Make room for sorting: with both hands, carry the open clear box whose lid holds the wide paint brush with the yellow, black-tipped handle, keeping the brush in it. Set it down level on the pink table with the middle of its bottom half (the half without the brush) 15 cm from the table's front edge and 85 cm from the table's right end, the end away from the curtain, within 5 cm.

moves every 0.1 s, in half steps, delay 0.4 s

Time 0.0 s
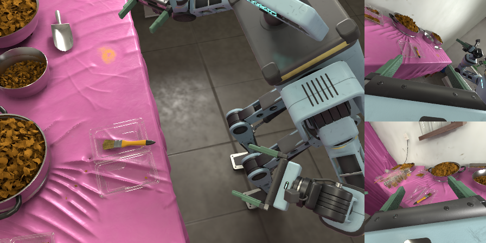C557 R466687458443519420420509559110e502742542 L537706350415522548536458583110e634752341

hold
R498506498502500498500 L496504503496502501500
R497514492501502492500 L489510508492504499500
R494526487502502486500 L478518515484508500500
R491538481505502481500 L469524521476512502500
R489548477506502475500 L463528524472514500500
R489552477506504473491 L459532524469516498491
R489554477506504473500 L457534525469516498500
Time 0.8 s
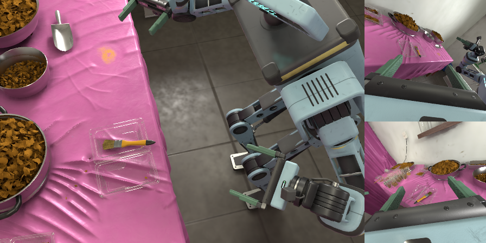C557 R465690457443522420421512560110e502742542 L536708351416524548538462584110e633752341

R488552475508504473483 L459534526468516501489
R488552475508504473500 L459534526468516501500
R490552475506504473490 L457534525468516501490
R490552475506504473500 L457534525470516500500
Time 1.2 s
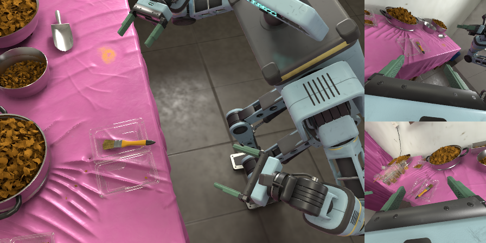C557 R463700453447535423425523562101e501743538 L527715357422535551548480586101e629747333

R489552477506504473490 L459532526470516500490
R491552477506502473500 L459532524468516501500
R491552477506502473490 L457532525468516501490e454396446
R493542481507504477500 L464528519474512500500
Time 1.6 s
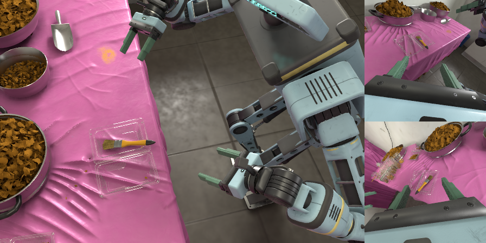C557 R460712447454550427433535566081e500745533 L518722362428548551558501581081e623739323

R496526486504502485500 L478518513484508500500
R499518490502500490500 L485510510490506499500e479402479
R499516492502502490500 L487510508490506499500e474354486
R497516492503502492500 L486512502490504499500e471348496
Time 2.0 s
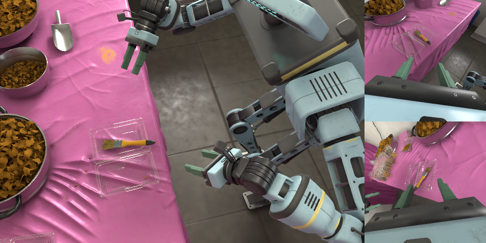C557 R458723442464562430443545569061e500746527 L509730368434560546568520571060e613721312

R497516492503502492490 L486512502490504499490e466386505
R496526486504502485500 L479518509484508500500e439404513
R493540481505502479487 L468528515476512500482
R493550477506504475500 L459536520470516500500
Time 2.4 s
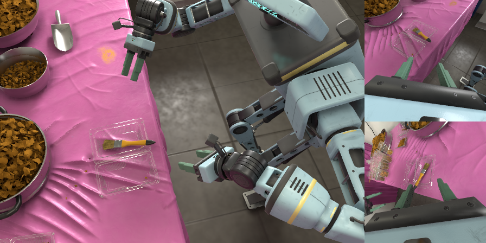C557 R457727440468566432449548571061e499746524 L505733369437564543571526566060e607695307

R494550475506504473490 L459538520468516501490
R496548472506504473500 L460538518468516501500
R496548472506504473496 L462538516470516500497
R496548474506504473500 L462538514470514500500
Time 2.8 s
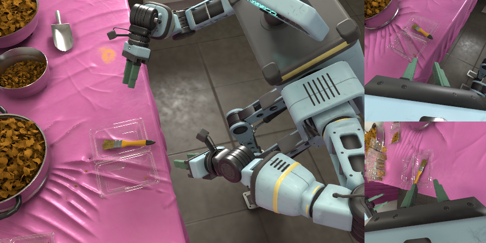C557 R456735437476572435456552573041e499746521 L499738372440571537575535556040e594671310

R498544474506502475500 L463538511470514500500
R498538476503502481500 L469536511478512501500
R499534478503502492500 L475532510
R500522486 L485522506498500500500
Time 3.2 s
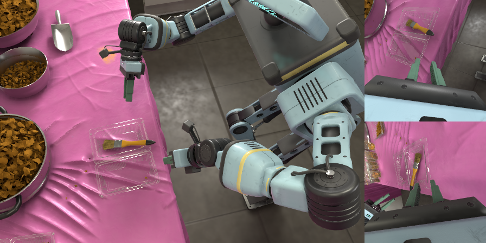C557 R455746431491579439470556577027e498746514 L490747377444578527581546536027e572663316

R499508494 L494508501
R500502500
hold
R500500500 L500500500
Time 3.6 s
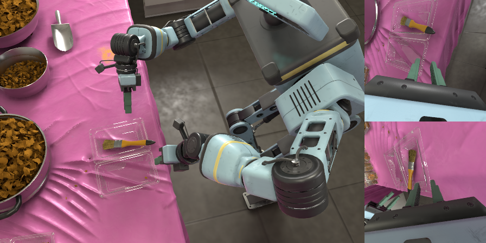C557 R455754425499581441477557579027e498746509 L484754379446581521583550524027e558664322

R499506496 L494506501
R499518492 L484514504
R498530484500502500500 L479524507
R497538478e513516482 L473532508498502500500e472536502
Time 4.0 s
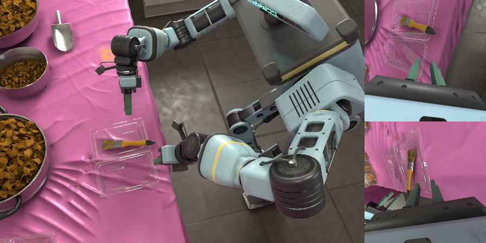C557 R455754425499581441477557579027e499747508 L483755379445581520583550524027e557665322

R498534476500502500500 L477532507e476542500
R499526480 L482526505500500500500e480530503
R501516490 L488514504
L496506503
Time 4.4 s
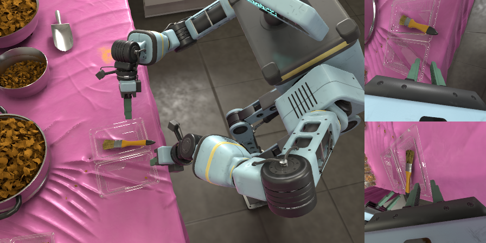C557 R455759423498581441478557579027e499748508 L480758380445581520583550524027e553667323

R500500500
R500498500498500500473 L500500498500500500473
hold
R500500500500500500500
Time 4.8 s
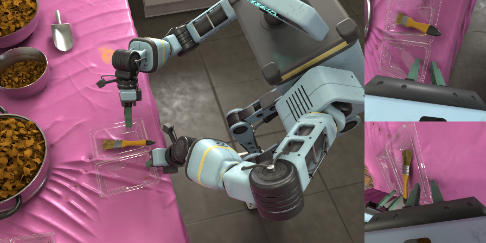C557 R455764419498581441479557579027e501750504 L476763381446582520584550523027e549674323

hold
hold
hold
R500488500 L500486502e507502495
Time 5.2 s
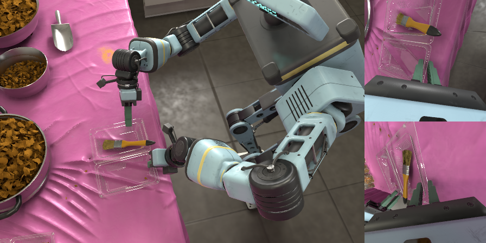C557 R455764419498580441479558579014e502750505 L476763381446582520584550523009e549674323

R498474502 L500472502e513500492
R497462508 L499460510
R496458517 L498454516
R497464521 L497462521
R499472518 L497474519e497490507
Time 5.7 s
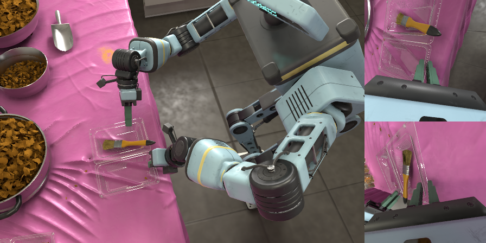C557 R455763419498580441479558579014e501750504 L476762381446582520584550523008e549674323

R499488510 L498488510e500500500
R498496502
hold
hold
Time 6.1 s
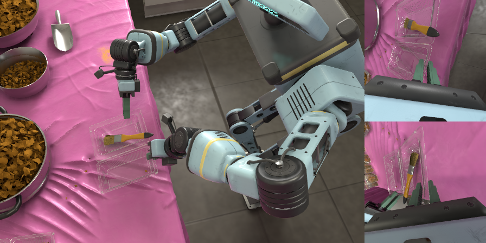C557 R454754422498581441479557579017e499746506 L476753384446581520583550523010e551669324

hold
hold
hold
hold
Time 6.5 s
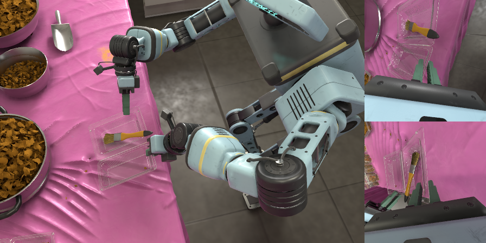C557 R454753424498581441479557579017e498746506 L476752386446582520584550523011e551669324

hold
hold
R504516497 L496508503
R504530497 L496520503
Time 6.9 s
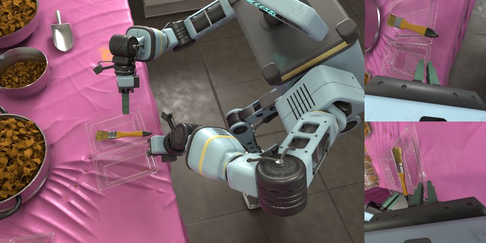C557 R453752424498580441479558579010e498746506 L476752385446582520584550523008e551669324

R504540497 L496530503
R504544497 L498536502
R504540497 L498530502
R504530497502498502518 L496520503502500502519
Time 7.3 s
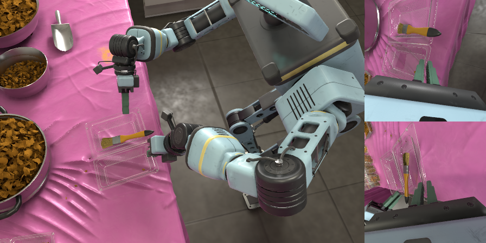C557 R453753424498580440480558579009e498746507 L476753385446582519584550523008e550670324

R502520498 L496512503
hold
hold
hold
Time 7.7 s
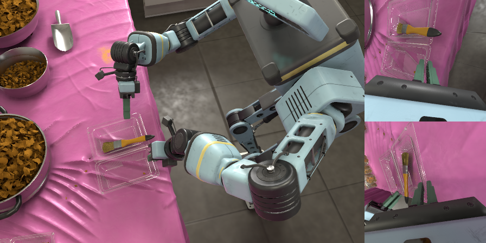C557 R454761424498580440479558578009e501750508 L476761385446582520583550523008e548675323

hold
hold
R497504494500496500500 L502504500500496500500
R494506489500492500473 L504506497500492500473
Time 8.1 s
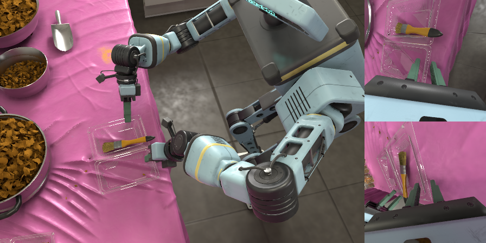C557 R454763424498581441479557579027e501750508 L476762386446581520583550523027e548677323

R495506491 L502506498
hold
hold
hold
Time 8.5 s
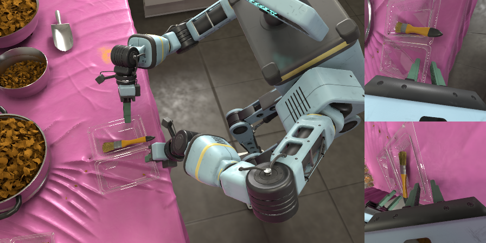C557 R453764423499581441477557579027e501750507 L476763386445581519583550525026e547677323

hold
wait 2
R498502502
hold
hold
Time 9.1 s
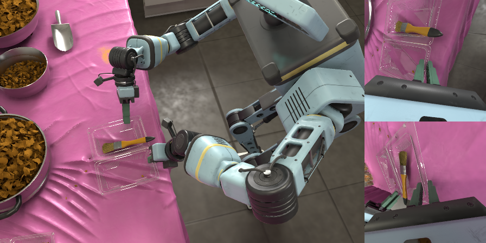C557 R453764422500580440476558578014e500749506 L476763385445581518582550526008e547678323

R498490502 L502490500
R497476505 L500476502
R496460511 L497460508
R495454519 L496452517
R495462521 L497456519e503484504
R495474519 L496470517e502504498
R496488513 L497484508e503506495
